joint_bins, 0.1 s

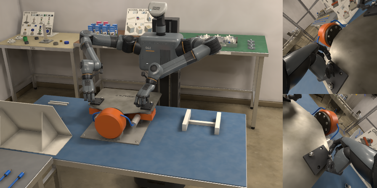R joints 69 94 -78 118 81 -40 24, 578 -300 121, -2 -1 -100, 92 39 -3, 8, tips 17 29 108, 25 64 109, 6 44 75, -13 40 67. L joints 99 58 -104 118 55 -47 78, 573 15 124, 0 -1 -100, -93 37 -1, 8, tips 17 -29 108, 25 -63 109, 6 -44 75, -13 -40 67. Torso joints 587. Base. Camera 2228 515 990, -87 -27 -41, -28 96 -3

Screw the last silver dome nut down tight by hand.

127 122 135 114 163 118 73 22 128 128 128 128 128 128 128 128 128 128 128 128 128 119 132 126 132 103 158 21 128 128 128 128 128 128 128 128 128 128 128 128 128 128 128 128
